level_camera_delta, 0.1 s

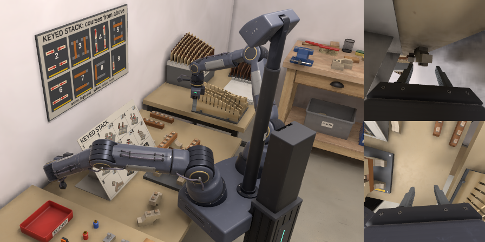R 122 906 1662, 0 100 0, 9 0 100, 50. L -424 1038 1338, 14 40 91, -99 0 15, 58. Base. Camera 1105, 3 52 86, 100 -6 0

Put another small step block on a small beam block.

R500500500 L500505502 B500500500
